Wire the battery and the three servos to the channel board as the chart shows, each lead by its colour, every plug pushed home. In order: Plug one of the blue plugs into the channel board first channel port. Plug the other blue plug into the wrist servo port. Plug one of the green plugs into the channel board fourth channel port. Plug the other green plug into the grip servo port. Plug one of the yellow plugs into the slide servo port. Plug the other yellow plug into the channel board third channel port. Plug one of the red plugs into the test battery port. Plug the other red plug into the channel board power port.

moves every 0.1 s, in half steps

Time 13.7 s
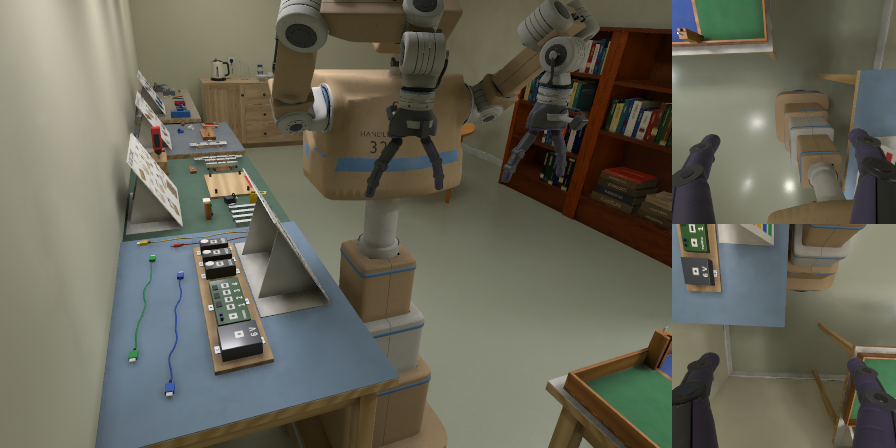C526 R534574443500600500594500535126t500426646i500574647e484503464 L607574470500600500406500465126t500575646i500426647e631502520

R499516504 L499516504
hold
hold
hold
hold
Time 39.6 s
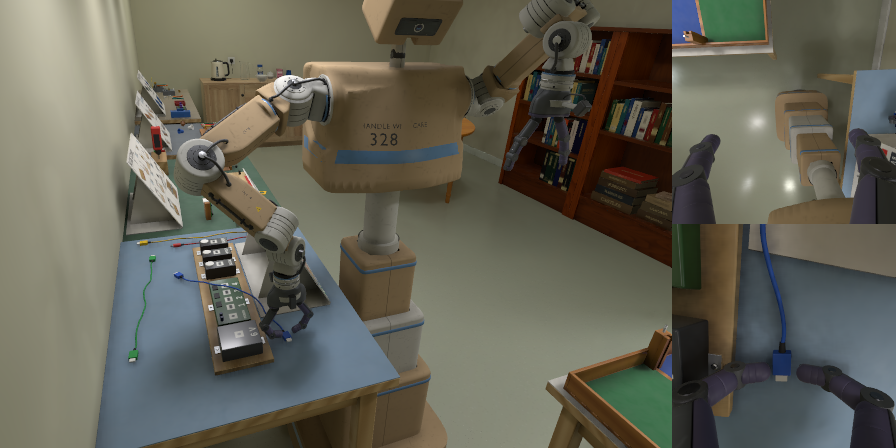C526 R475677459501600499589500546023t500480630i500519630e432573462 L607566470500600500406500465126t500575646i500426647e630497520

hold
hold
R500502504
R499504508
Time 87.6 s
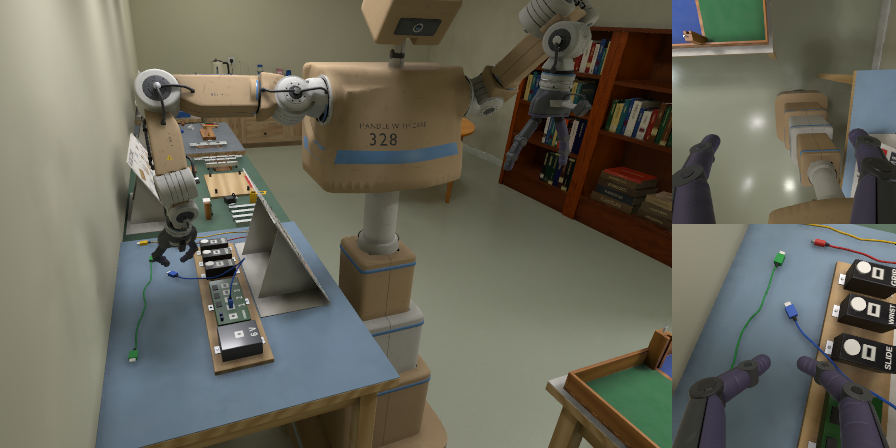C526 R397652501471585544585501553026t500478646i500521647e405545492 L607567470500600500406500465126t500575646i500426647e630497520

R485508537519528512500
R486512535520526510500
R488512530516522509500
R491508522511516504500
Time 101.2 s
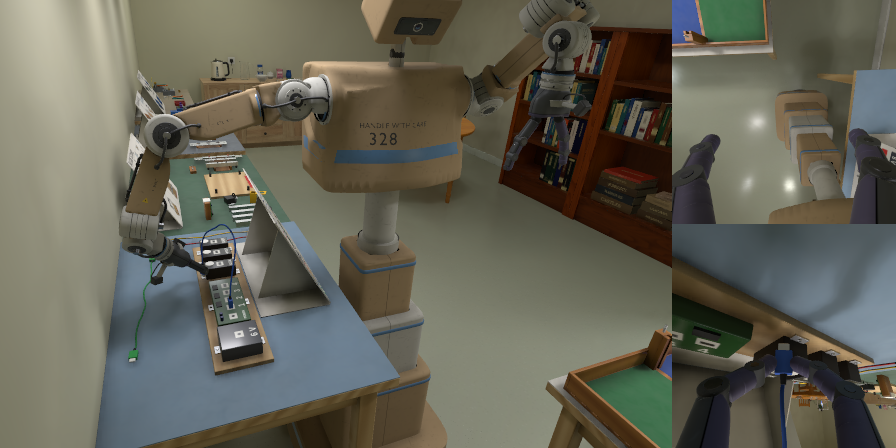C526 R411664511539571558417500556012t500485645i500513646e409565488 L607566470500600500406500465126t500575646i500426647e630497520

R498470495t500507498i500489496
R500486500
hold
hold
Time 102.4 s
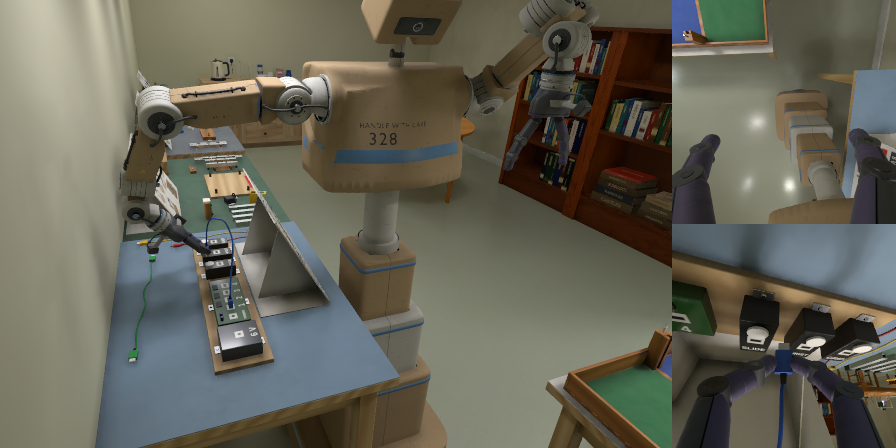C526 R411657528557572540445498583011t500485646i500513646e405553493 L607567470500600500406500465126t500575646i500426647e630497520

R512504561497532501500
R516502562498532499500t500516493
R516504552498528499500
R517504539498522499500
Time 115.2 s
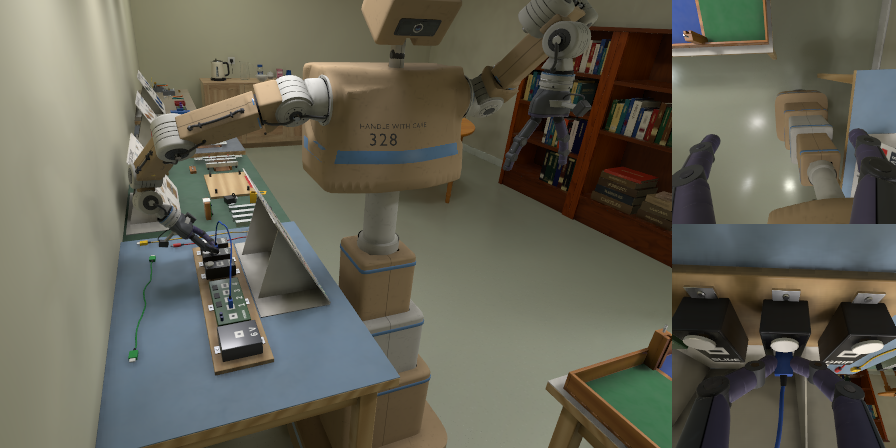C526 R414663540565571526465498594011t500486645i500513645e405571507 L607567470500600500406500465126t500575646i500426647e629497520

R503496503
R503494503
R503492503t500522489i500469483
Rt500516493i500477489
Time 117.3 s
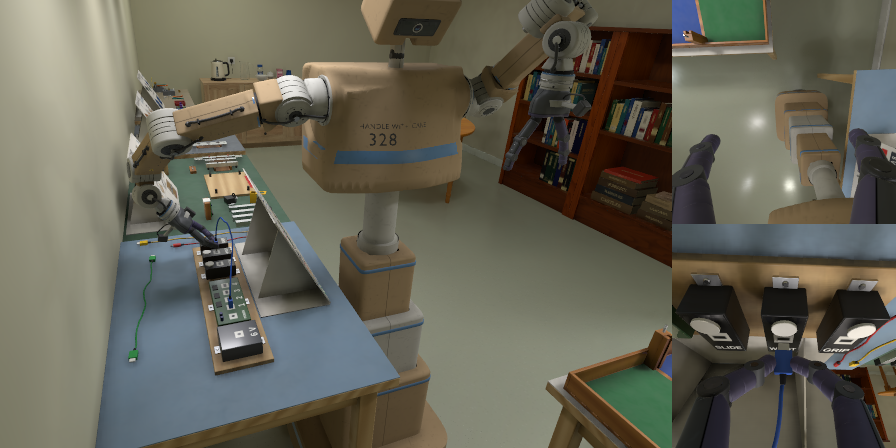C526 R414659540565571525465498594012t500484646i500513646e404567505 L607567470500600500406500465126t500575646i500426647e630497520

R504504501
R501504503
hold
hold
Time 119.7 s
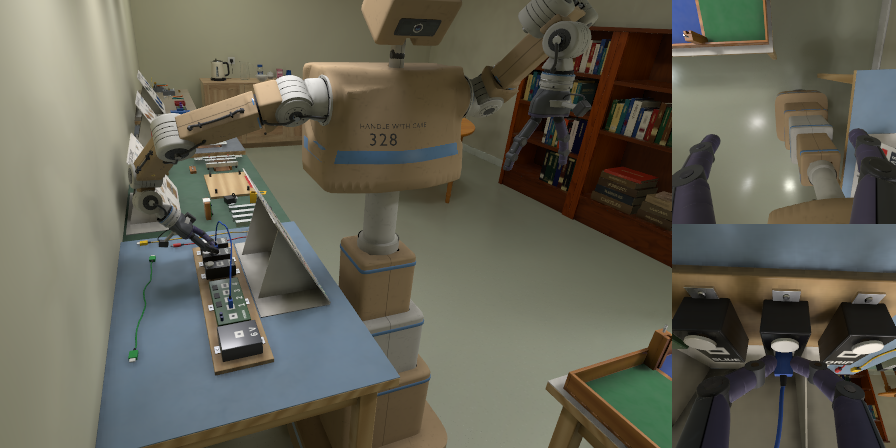C526 R414663540565571525465498594011t500485645i500513646e405571508 L607567470500600500406500465126t500575646i500426647e629497520

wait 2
Rt500511495i500483493
Rt500504499i500494498
Rt500499500i500501500
Rt500497500i500503500
Rt500495500i500505500
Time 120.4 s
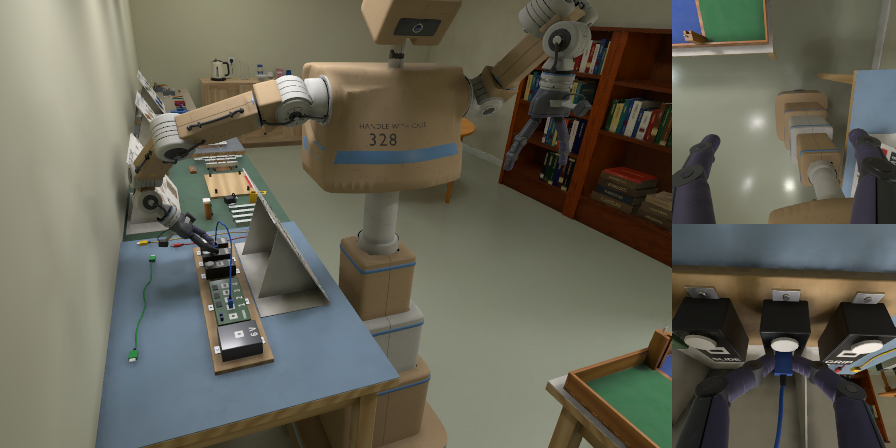C526 R414663540565571525465498594016t500483646i500515646e405571507 L607567470500600500406500465126t500575646i500426647e630497520

Rt500493500i500508500
hold
Rt500497500
R502494501
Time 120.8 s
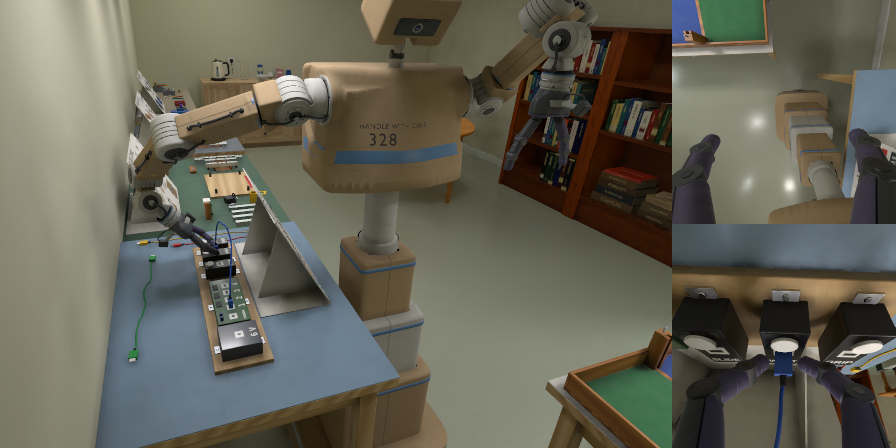C526 R414663540565571525465498594029t500476646i500522646e405571507 L607567470500600500406500465126t500575646i500426647e630497520

R494486498
R483476493
R469464486499500502500
R464458481499500504500
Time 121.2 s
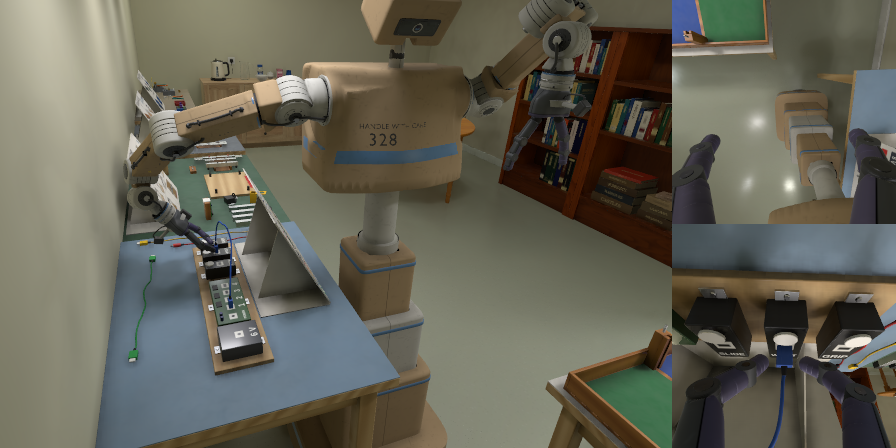C526 R410659538565572525465498594030t500476646i500523646e404568508 L607567470500600500406500465126t500575646i500426647e630497520

R474468485
hold
hold
hold
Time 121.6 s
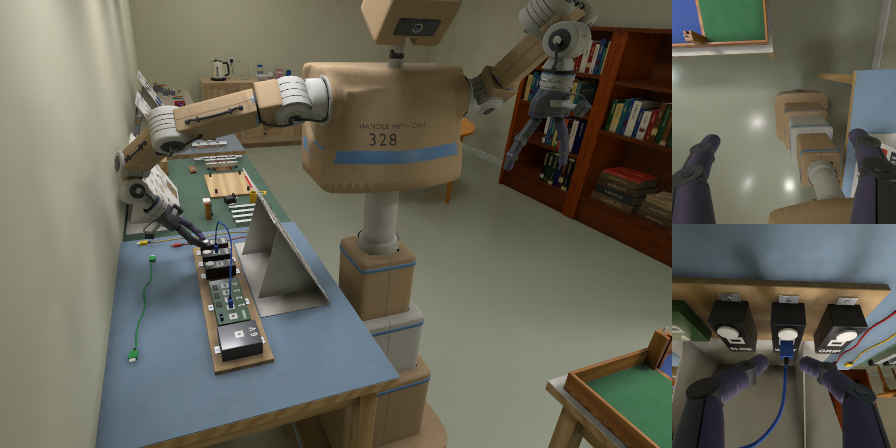C526 R407655536564573525465498594030t500476646i500523646e404567508 L607567470500600500406500465126t500575646i500426647e630497520

hold
hold
R488474476494496510500t500502500i500497500
R473454450489490522500t500508498i500488497
R467454437486486529500t500503499i500496499
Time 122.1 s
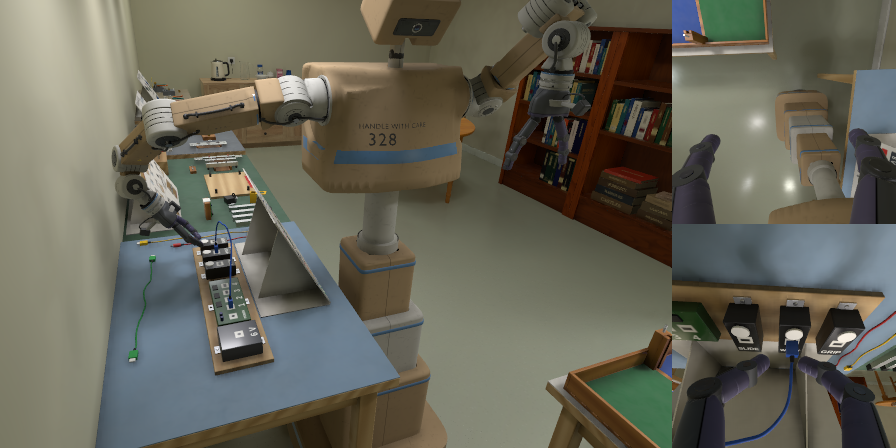C526 R404652530558578524463499593025t500479645i500520646e404559499 L607566470500600500406500465126t500575646i500426647e630497520

R478468442486484529500t500509497i500487496
R487480445485480526500t500497501i500505502
R493486452485478526500
R497492454486476525500
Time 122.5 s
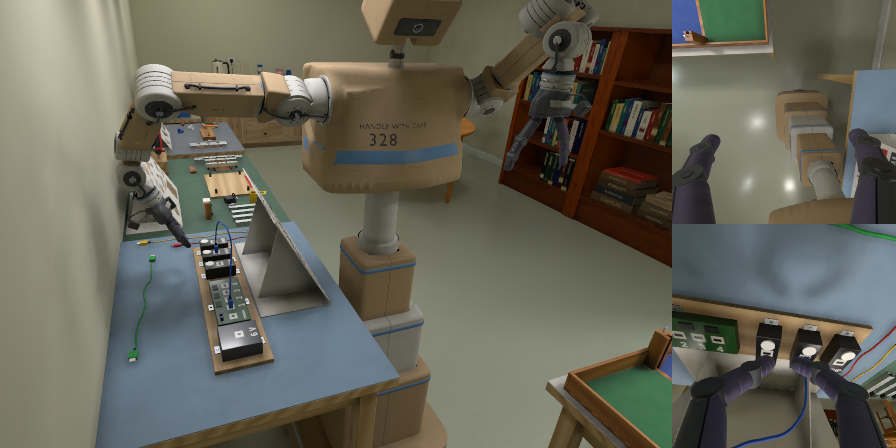C526 R400648519539590521451501587020t500481645i500517646e407541488 L607567470500600500406500465126t500575646i500426647e630497520

R497494454486476525500
R499494454487476523500
R501494460486476520500
R503496460484474519500
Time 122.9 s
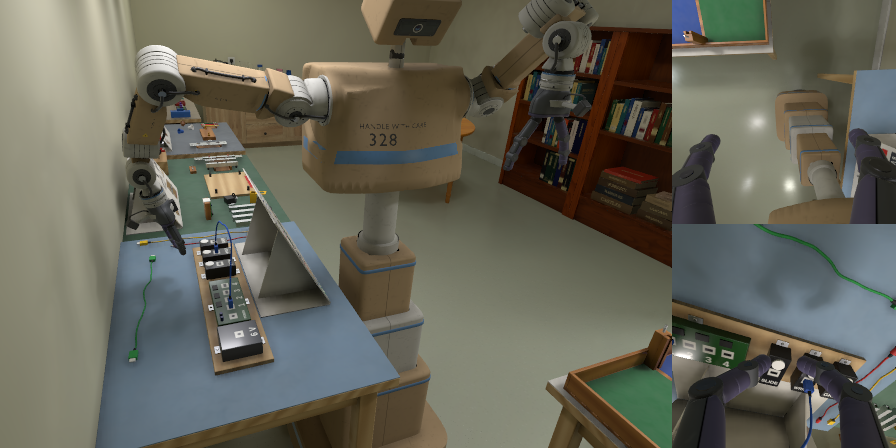C526 R399647509521596517437500578025t500479646i500521647e412532482 L607567470500600500406500465126t500575646i500426647e630497520

R503496460482472519500
R503496460480472518500
R504496463481474516500
R502496462481474516500
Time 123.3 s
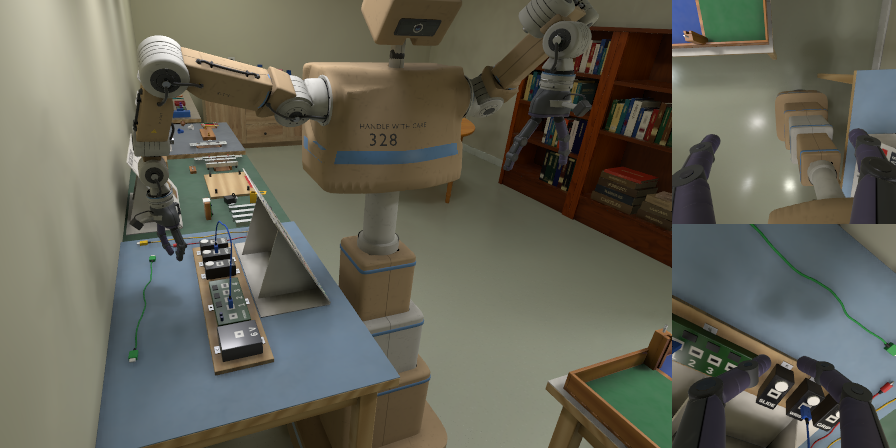C526 R399647501506600507423500564025t500479646i500521647e415528479 L607567470500600500406500465126t500575646i500426647e630497520

R502496462480472513500
R502496462480472513500
R500496461478474513500
R499498461478474511500
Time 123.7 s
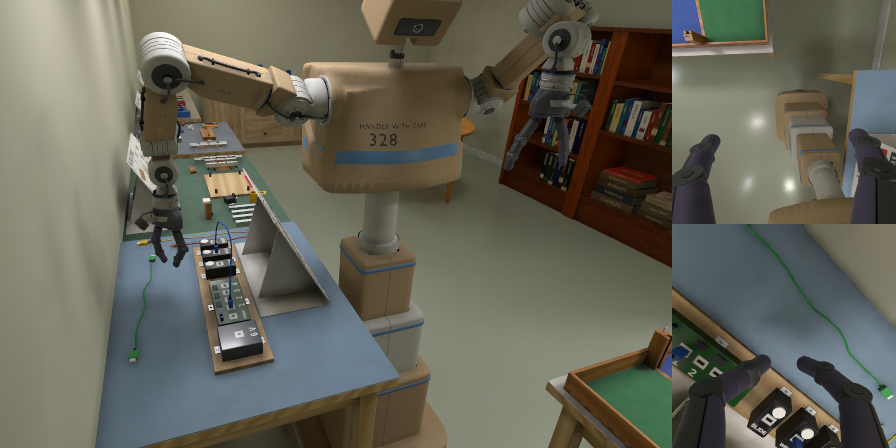C526 R399647492496600493412500548025t500479646i500521647e415526479 L607567470500600500406500465126t500575646i500426647e630497520

R499500461477474510500
R496502457477472510500
R494506457475472507500
R496508457476474506500
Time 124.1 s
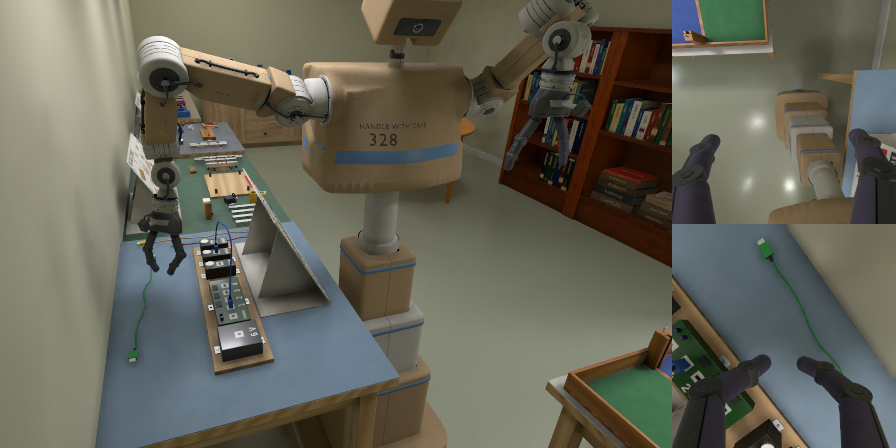C526 R397648483493597477405500530025t500479646i500521647e413529481 L607567470500600500406500465126t500575646i500426647e630497520

R496508457474474505500
R494510457474472505500
R493514454474472505500
R493516452475472503500
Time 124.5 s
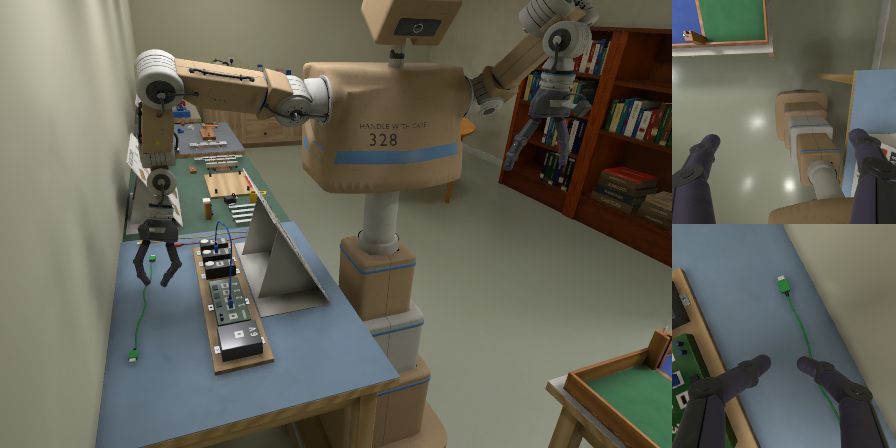C526 R396651473496591460401500511025t500479646i500521647e409536485 L607567470500600500406500465126t500575646i500426647e630497520

R496516451476474501500
R495518448474472500500
R495518448475472499500
R494518450477472497500
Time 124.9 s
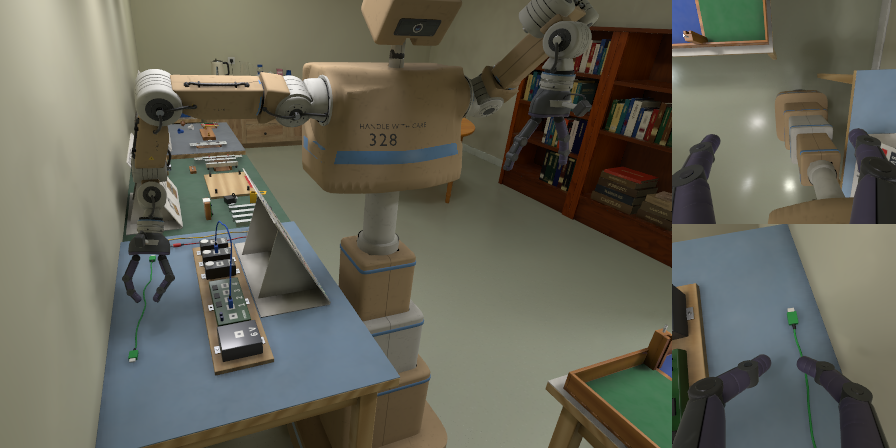C526 R395655462505583445400501491025t500479646i500521647e406546489 L607567470500600500406500465126t500575646i500426647e630497520

R493518452477472497500
R494514461479478498500
R496510473486484499500
R499502487492492499500
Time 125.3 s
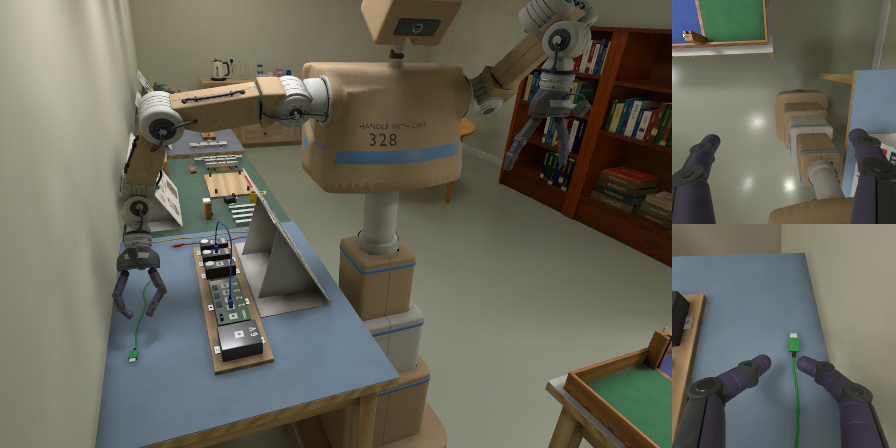C526 R394658453517575437403501475025t500479646i500521647e405557494 L607567470500600500406500465126t500575646i500426647e630497520

hold
hold
hold
hold
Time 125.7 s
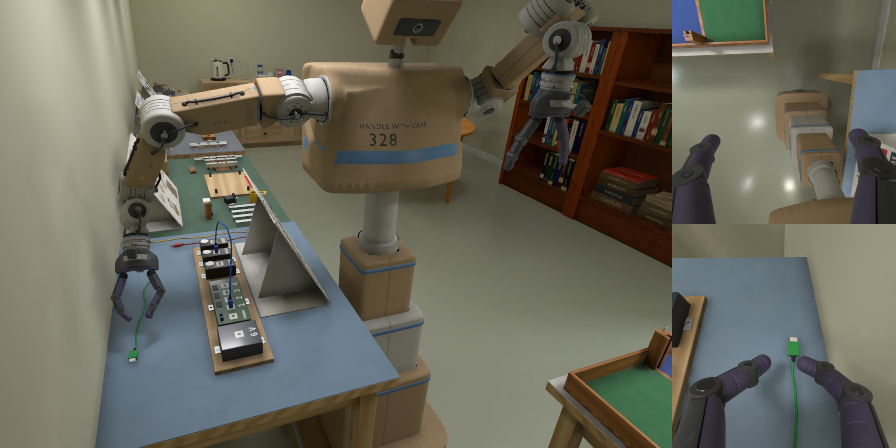C526 R394658452518574436403500474025t500479646i500521647e405558494 L607567470500600500406500465126t500575646i500426647e630497520

R499518487498500499500
R497538471494500498500
R497550460492502499500
R497548460492502499500
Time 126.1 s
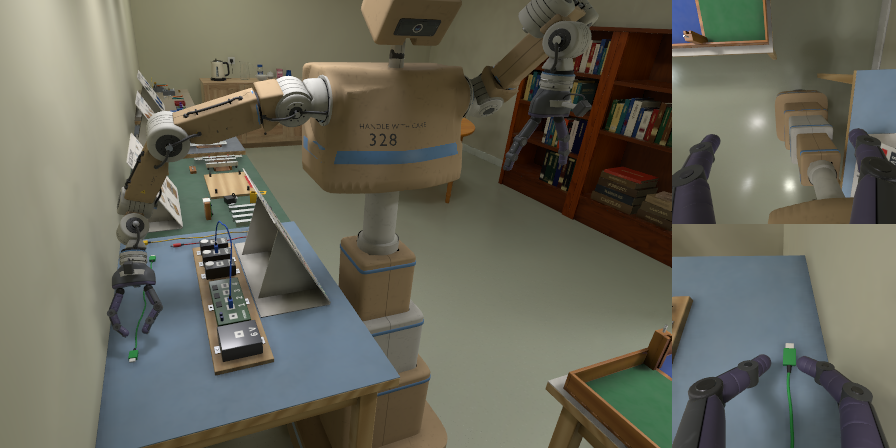C526 R393666446519572433403501474025t500479646i500521647e406567497 L607567470500600500406500465126t500575646i500426647e630497520

R496540468494502500500
R495526481496502500500
R497512492
hold
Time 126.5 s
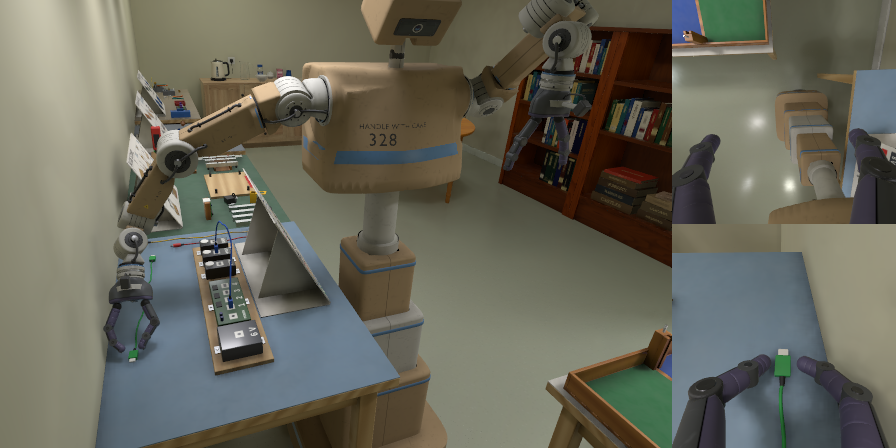C526 R392672441518570431403500475025t500479646i500521647e409578500 L607567470500600500406500465126t500575646i500426647e630497520

hold
hold
R504504500
R507512499
R506516500
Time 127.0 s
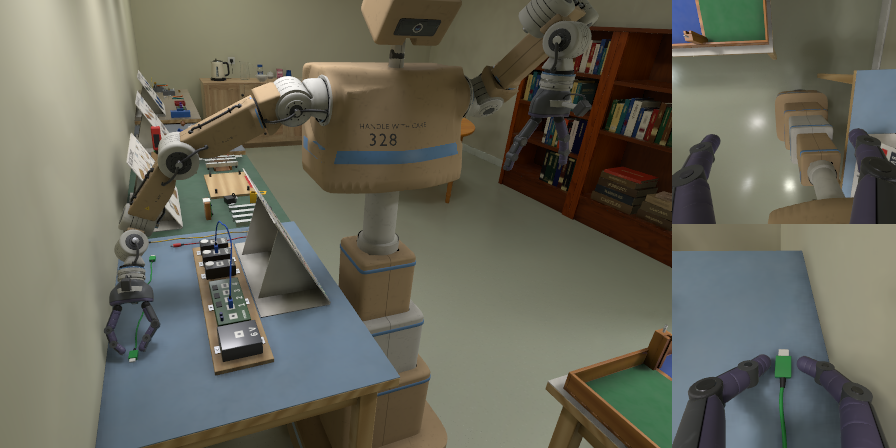C526 R392673441518570431403500475025t500479646i500521647e410580500 L607567470500600500406500465126t500575646i500426647e630497520

R504514501
R503510503
R501506503
hold
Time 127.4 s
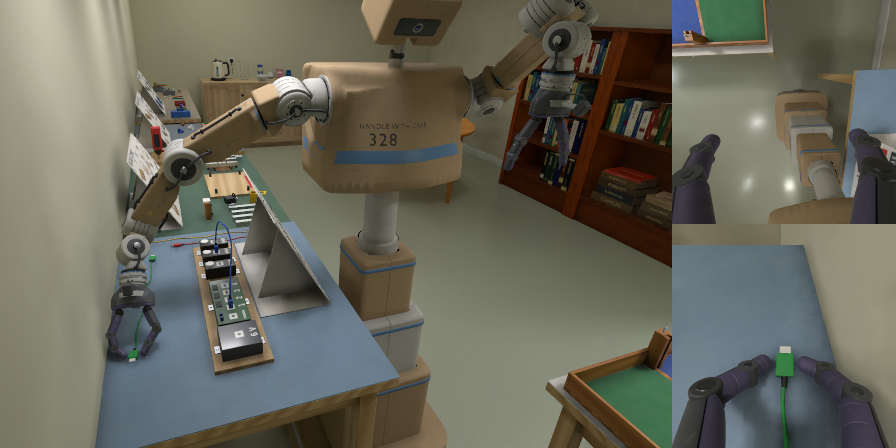C526 R393676441518570431403500475025t500479645i500521646e412584501 L607566470500600500406500465126t500575646i500426647e630497520

Rt500500501
hold
hold
Rt500504500i500495500
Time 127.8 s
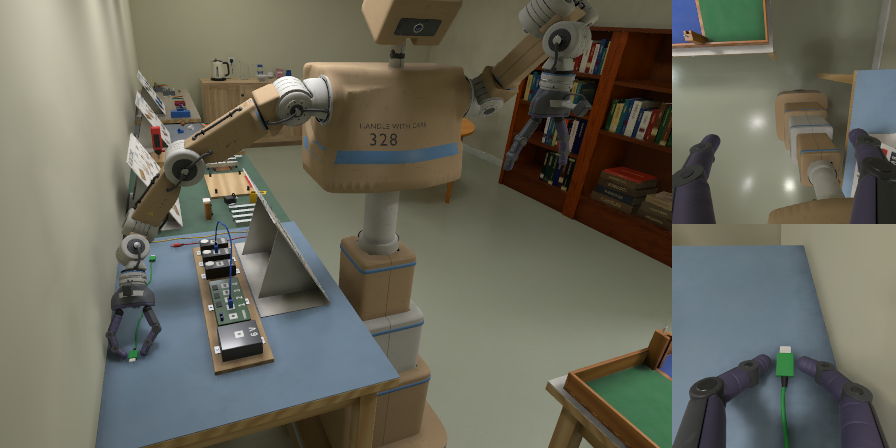C526 R393676441518570431403501475025t500479646i500521647e412584502 L607567470500600500406500465126t500575646i500426647e629497520

Rt500505500
hold
Rt500505500i500495500
R499502502t500506500i500495500
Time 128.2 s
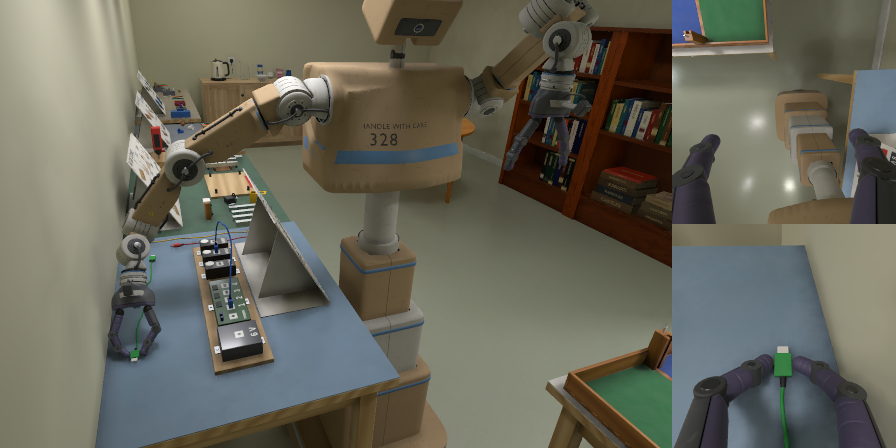C526 R393676441519570431403501475017t500482646i500515647e412584502 L607567470500600500406500465126t500575646i500426647e629497520

Ri500495500
Rt500502499i500499499
Rt500509496i500489495
Rt500516493i500479490
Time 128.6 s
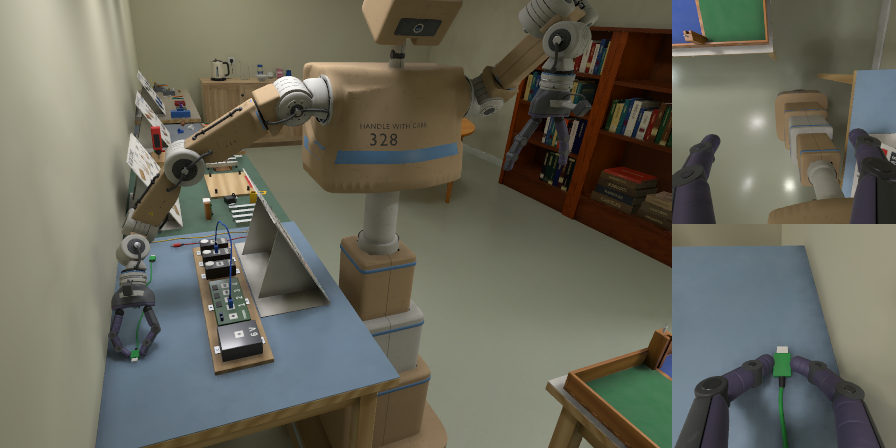C526 R393676441519570431403501475014t500483646i500513646e412584502 L607567470500600500406500465126t500575646i500426647e629497520

Rt500521490i500473486
hold
R499500504t500519492i500476488
R499494504t500517493i500478489
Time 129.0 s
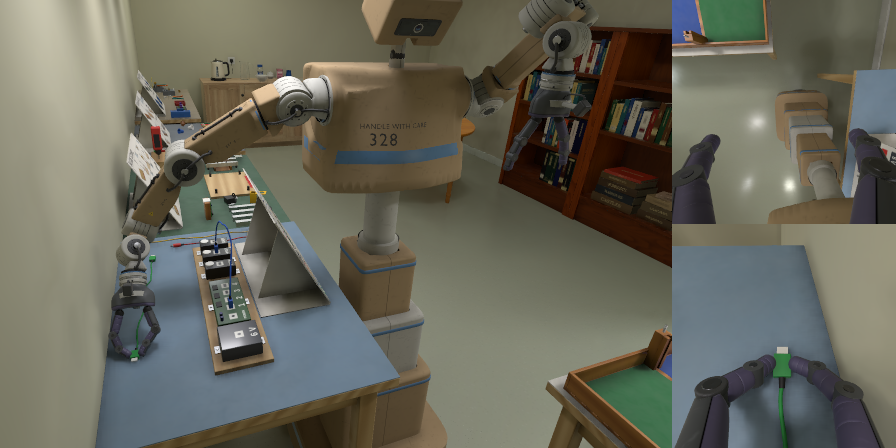C526 R393676441519570431403501475012t500484645i500512646e412584501 L607567470500600500406500465126t500575646i500426647e629497520

R498484506i500479490
R501470507t500513495i500482492
R504462510t500508497i500490496
R505470509t500507498i500492497
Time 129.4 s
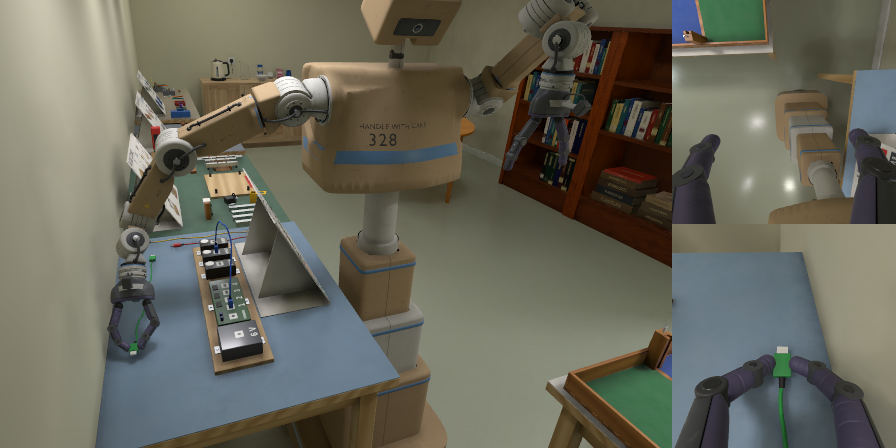C526 R393671442518570431403500475013t500483646i500513646e409577499 L607566470500600500406500465126t500575646i500426647e630497520

hold
Rt500507498
hold
hold
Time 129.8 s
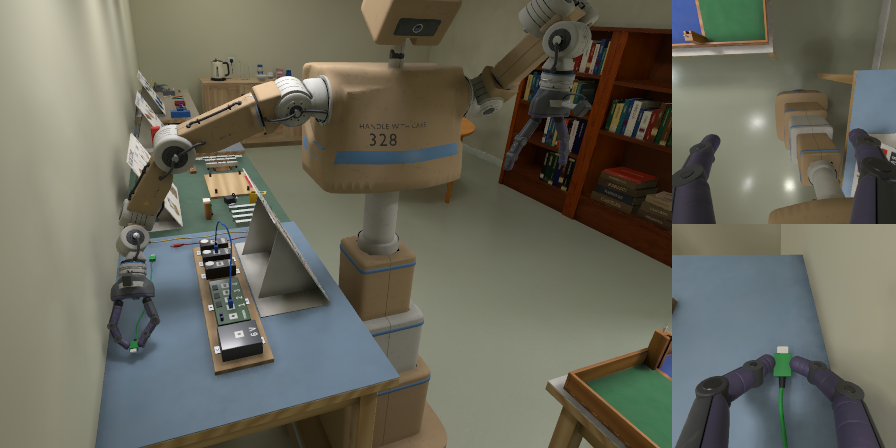C526 R393670442518570431403500475013t500483646i500513646e408575499 L607567470500600500406500465126t500575646i500426647e630497520

R505484519512506503500
R509472536524512505500
R509466547529514507500
R510468551532514506500t500509497i500489496
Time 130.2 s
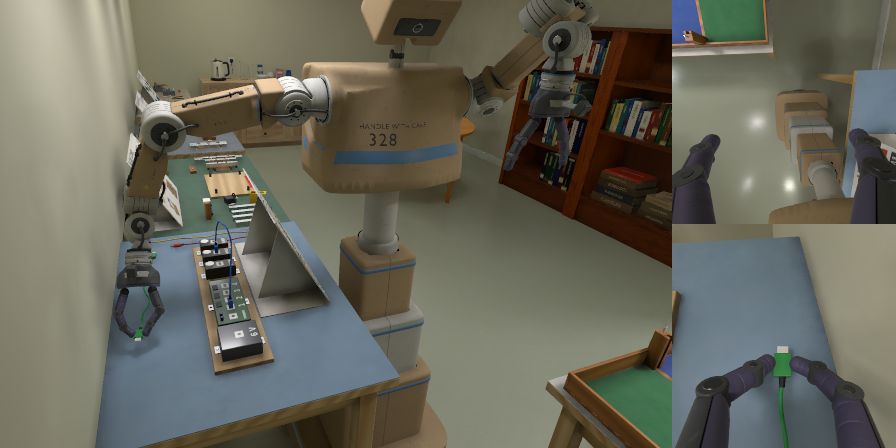C526 R394666449510580441401500483013t500483646i500513646e406561493 L607567470500600500406500465126t500575646i500426647e630497520

R510470551533514504500t500511496i500487495
R510472549533514503500t500512495i500485493
R511478548533514503500t500513494i500482492
R509482547532516502500t500514494i500480491
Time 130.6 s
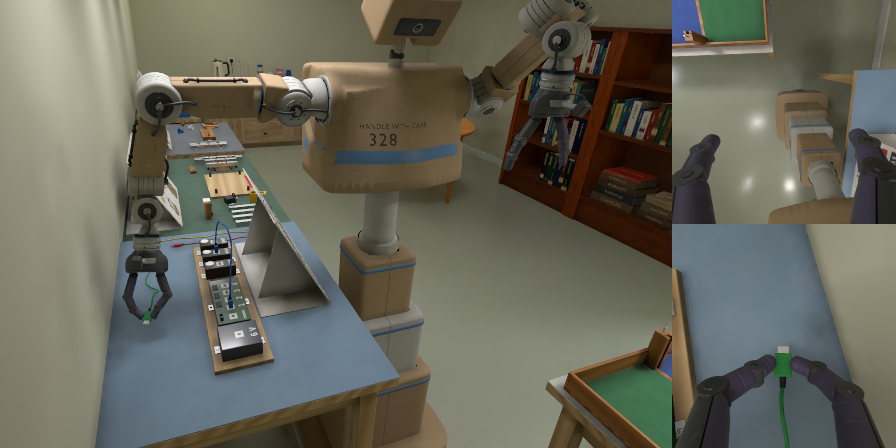C526 R396662459503592460400500493012t500484646i500513646e406545489 L607567470500600500406500465126t500575646i500426647e630497520

R510488545532516502500
R512492546532514500500
R513494544533514498500
R511496541533514498500
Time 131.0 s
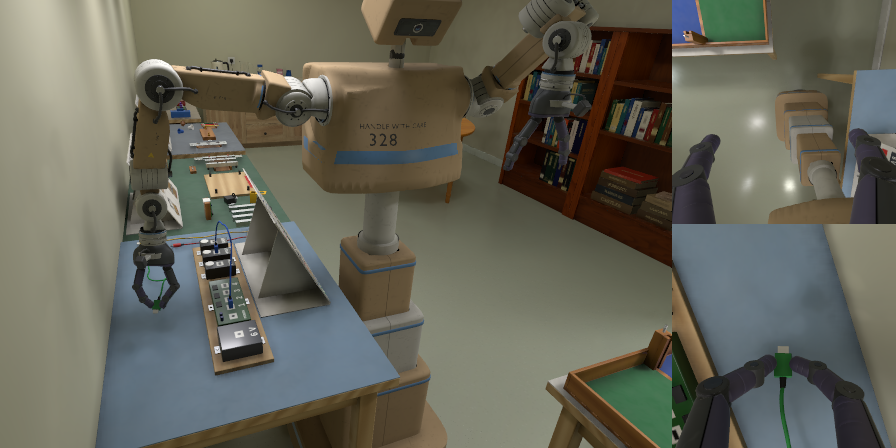C526 R398661468500598481400501504012t500484646i500513646e408537487 L607567470500600500406500465126t500575646i500426647e630497520

R510500540533514498500
R508500540533514498500
R508498540533514498500t500511496i500483493
R508496540534514496500t500513495i500481492
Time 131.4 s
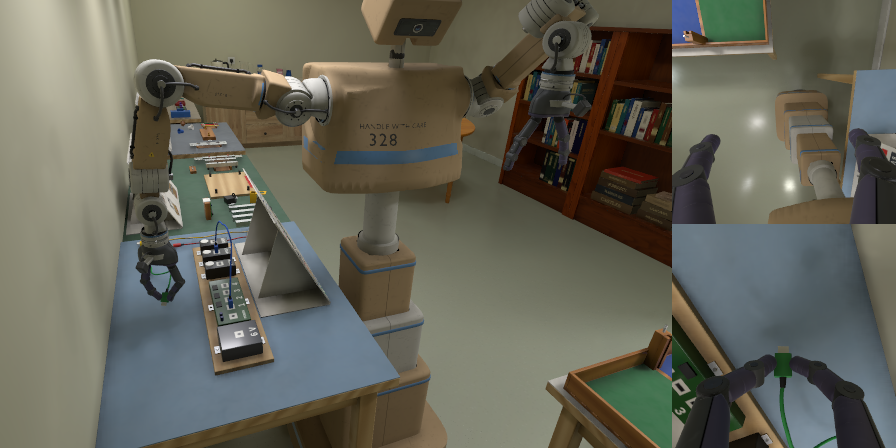C526 R400662476501600503401500514012t500484646i500513646e409536485 L607567470500600500406500465126t500575646i500426647e630497520

R510498540532514496500t500511496i500483493
R508500540530514495500t500513495i500481492
R508500540530516495500t500511495i500483493
R509498542531516493500t500507497i500490496
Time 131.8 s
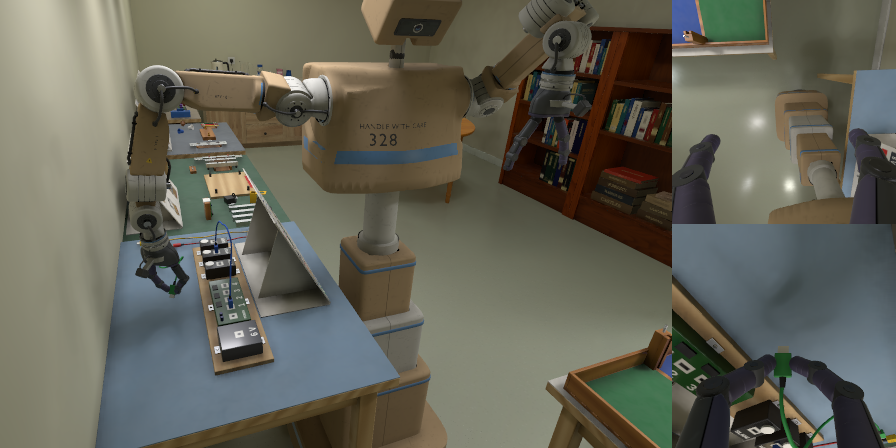C526 R401662484506597524403500525012t500484646i500513646e409540485 L607567470500600500406500465126t500575646i500426647e630497520

R511498543531516493500i500491497
R511500541532516491500t500506498i500492497
R513502544530516490500
R514502545528516490500t500508497i500489496
